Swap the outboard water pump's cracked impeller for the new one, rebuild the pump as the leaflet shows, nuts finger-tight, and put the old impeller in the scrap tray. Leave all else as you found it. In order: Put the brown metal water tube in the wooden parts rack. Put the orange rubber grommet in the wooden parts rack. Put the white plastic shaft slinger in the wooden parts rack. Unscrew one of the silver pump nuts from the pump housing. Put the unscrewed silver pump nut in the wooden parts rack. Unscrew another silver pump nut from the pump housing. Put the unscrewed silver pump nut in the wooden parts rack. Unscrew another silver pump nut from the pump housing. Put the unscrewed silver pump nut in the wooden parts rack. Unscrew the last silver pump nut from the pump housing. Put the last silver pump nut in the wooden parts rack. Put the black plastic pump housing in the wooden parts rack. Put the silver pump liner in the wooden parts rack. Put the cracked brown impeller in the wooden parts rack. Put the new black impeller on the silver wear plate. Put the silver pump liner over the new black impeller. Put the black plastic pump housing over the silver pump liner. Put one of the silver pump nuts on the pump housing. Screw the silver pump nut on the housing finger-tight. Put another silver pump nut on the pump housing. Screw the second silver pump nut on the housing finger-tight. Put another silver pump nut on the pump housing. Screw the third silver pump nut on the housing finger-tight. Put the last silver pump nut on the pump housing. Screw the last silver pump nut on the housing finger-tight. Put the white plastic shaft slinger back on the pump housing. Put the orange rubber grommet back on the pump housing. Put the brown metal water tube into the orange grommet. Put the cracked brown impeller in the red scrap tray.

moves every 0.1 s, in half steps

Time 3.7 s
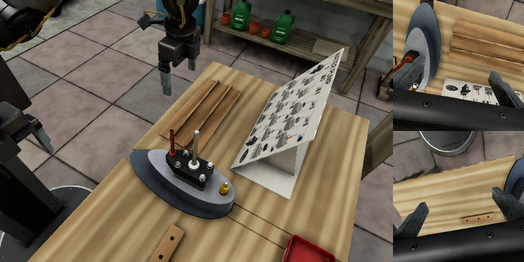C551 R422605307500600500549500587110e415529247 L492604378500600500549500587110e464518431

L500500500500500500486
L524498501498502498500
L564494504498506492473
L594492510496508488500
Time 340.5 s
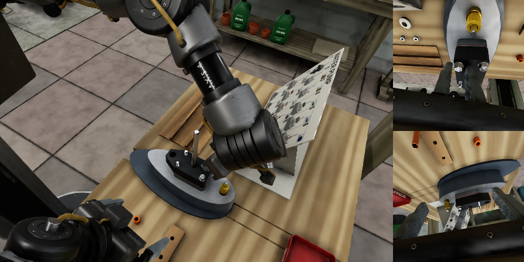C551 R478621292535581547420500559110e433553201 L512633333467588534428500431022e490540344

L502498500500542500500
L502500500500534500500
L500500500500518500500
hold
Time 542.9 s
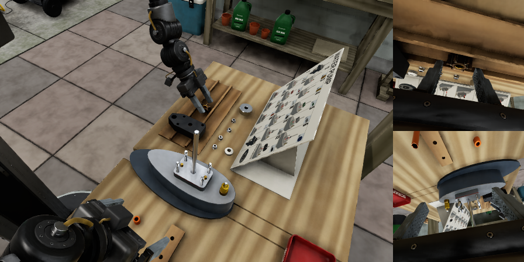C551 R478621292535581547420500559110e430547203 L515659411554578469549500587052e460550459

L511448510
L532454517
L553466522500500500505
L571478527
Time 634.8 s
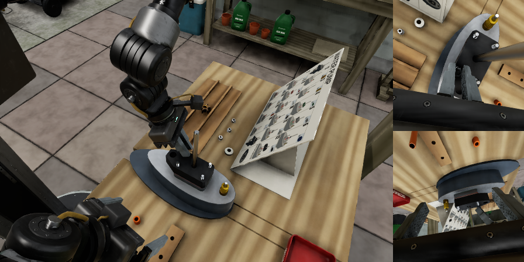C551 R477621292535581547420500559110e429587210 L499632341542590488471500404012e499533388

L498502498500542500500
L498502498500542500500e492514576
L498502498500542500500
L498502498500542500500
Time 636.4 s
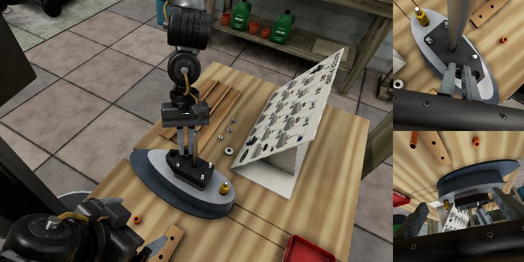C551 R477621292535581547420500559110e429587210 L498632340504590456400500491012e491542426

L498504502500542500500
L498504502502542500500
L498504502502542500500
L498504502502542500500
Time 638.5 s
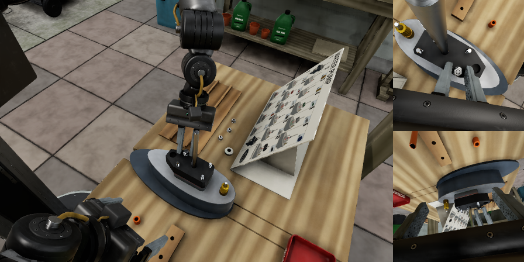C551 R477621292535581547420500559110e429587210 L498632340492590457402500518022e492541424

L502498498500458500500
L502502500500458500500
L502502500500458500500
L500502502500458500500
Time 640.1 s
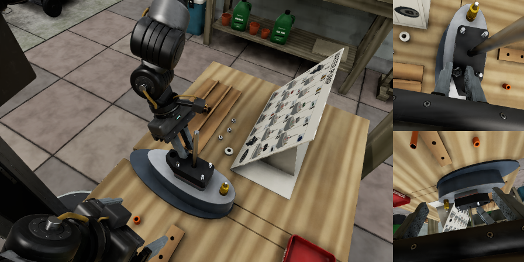C551 R477621292535581547420500559110e429587210 L499632341537590476447500415022e498538406

L500500502500458500500
L501500504502458500500
L501500504502456500500
L502498502500456500500
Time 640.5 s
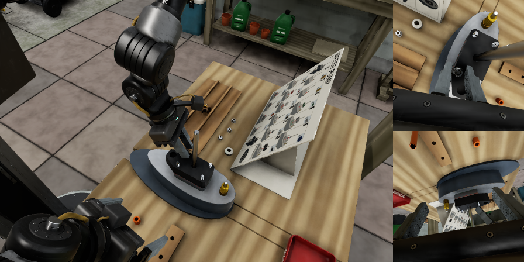C551 R477621292535581547420500559110e429587210 L499632341542590489475500403022e499534391

L500500500500456500500
L500500502500458500500
L498498502502466500500
hold
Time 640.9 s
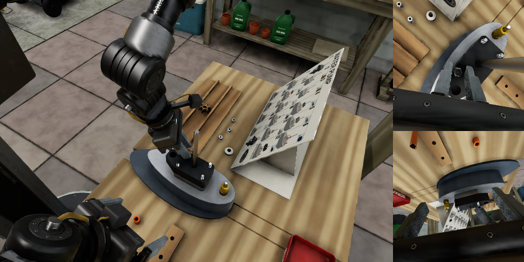C551 R477621292535581547420500559110e429587210 L499632341544590500500500400022e499532379

hold
hold
hold
hold
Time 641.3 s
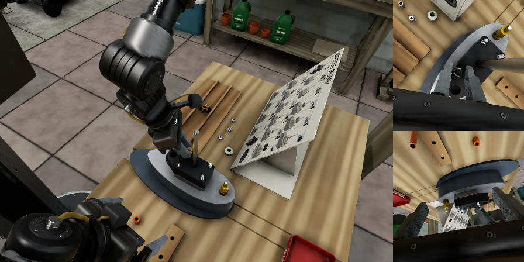C551 R477621292535581547420500559110e429587210 L499632342544590500501500400022e498532378

L500500500500500500478
hold
hold
hold
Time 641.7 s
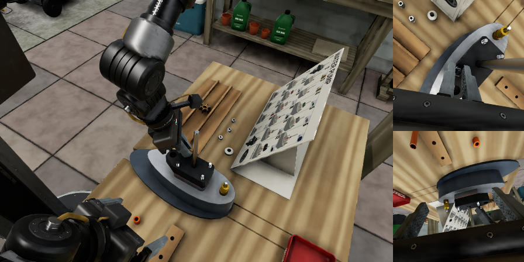C551 R477621292535581547420500559110e429587210 L499632341544590500501500400012e498532378

hold
hold
L500500500500508500500
L498500500500524500500
L498500498500536500500
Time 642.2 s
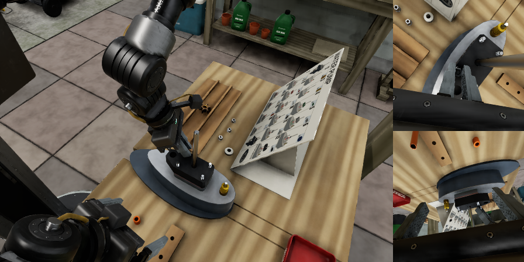C551 R477621292535581547420500559110e429587210 L499632341543590496490500400012e499532380

L498500500500542500500e501506561
L498500500500544500500
L498500500500544500500
L498500500500542500500
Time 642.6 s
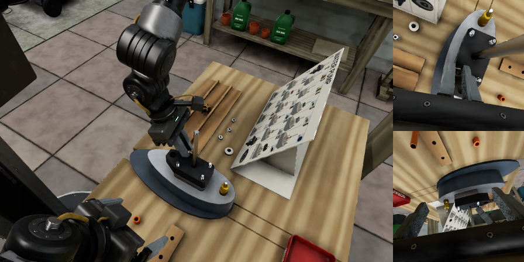C551 R477621292535581547420500559110e429587210 L499632341540590483461500408012e499534394

L498500500500542500500
L498500500500542500500
L498500500500542500500
L498500500500542500500e484514566
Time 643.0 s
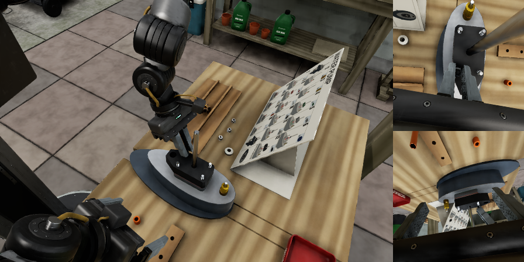C551 R477621292535581547420500559110e429587210 L499632341534590472435500424012e497539409

L498502500500542500500
L498502502500542500500
L498502502500542500500
L498502502500542500500
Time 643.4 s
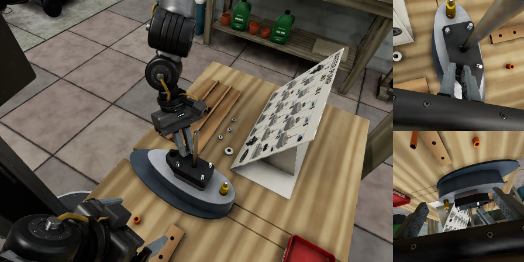C551 R477621292535581547420500559110e429587210 L499632340524590463416500446012e494542420

L498502502500542500500
L498502502502542500500
L498502502502542500500e494496513
L498502502502542500500
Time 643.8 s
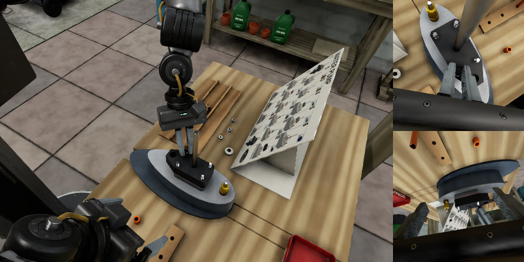C551 R477621292535581547420500559110e429587210 L498632340512590457404500473012e492543425

L498502502500542500500
L497502504500542500500
L497502504502542500500
L497502504502542500500
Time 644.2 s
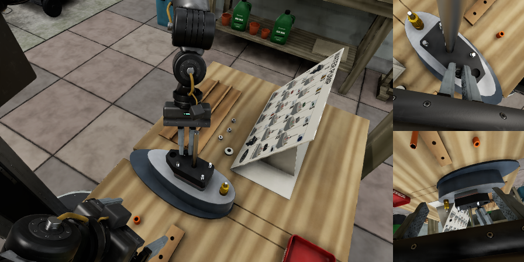C551 R477621292535581547420500559110e429587210 L498632340499590456400500503012e491542426

L497504504502542500500
L498504502500542498500e507488481
L498504502500542498500
L500504502502542500500
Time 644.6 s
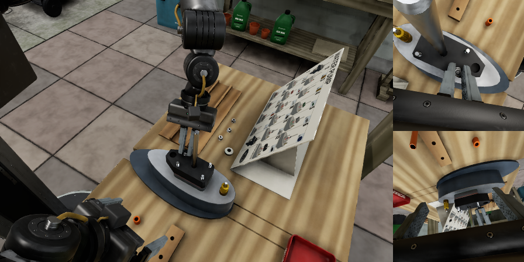C551 R477621292535581547420500559110e429587210 L497632340486589458405500532012e492540423

L500504502502542500500
L500504502502534500500
hold
hold
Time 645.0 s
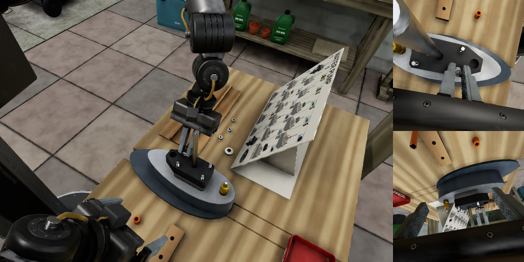C551 R477621292535581547420500559110e429587210 L497632340478590461413500549012e494539419

hold
L502504500502500498514
L502504500502500498510
hold
hold
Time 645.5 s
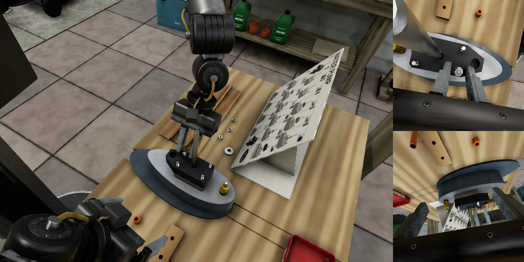C551 R477621292535581547420500559110e429587210 L498633340478590462413500549025e494539419

hold
hold
L500498500500490500500
L500498500500474500500
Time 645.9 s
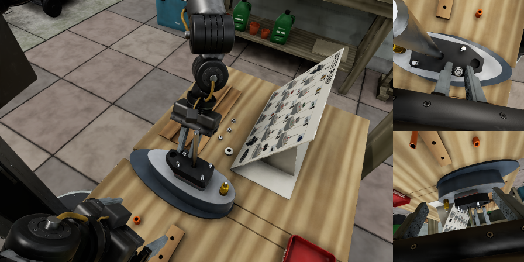C551 R477621292535581547420500559110e429587210 L498633340479590462412500547022e494539419

L500500500500462500500
L500500500500458500500
L500500500498458500500
L500500500498458500500
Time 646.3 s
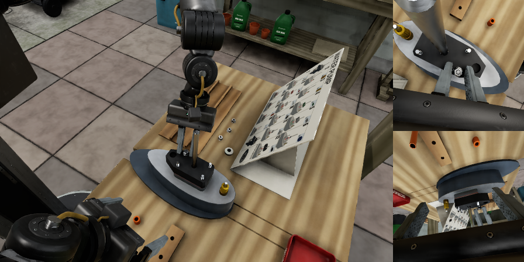C551 R477621292535581547420500559110e429587210 L498633340491590457402500521022e492541424

L502498498500458500500
L502498498500458500500
L502500500500458500500e500500500
L500500502500458500500
